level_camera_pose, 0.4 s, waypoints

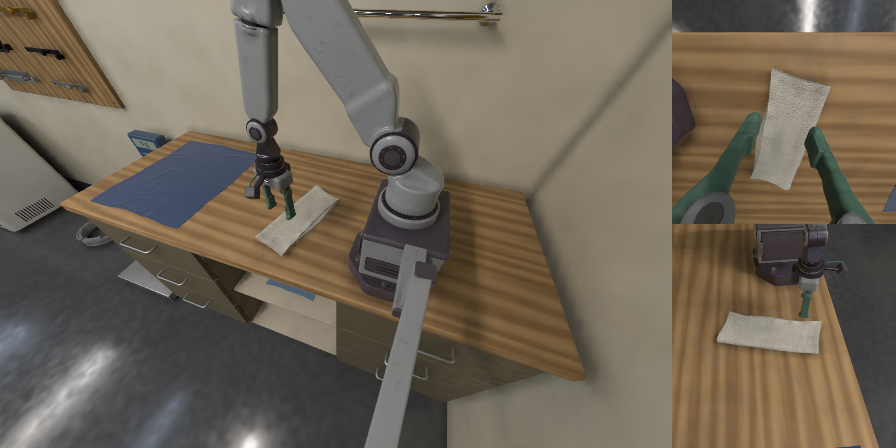R -150 414 448, -1 100 0, -82 -1 57, 56. Camera 1426, 0 73 68, 100 0 0
R462604362499600500418499557056

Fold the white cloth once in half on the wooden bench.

R469592380499600500418500557063
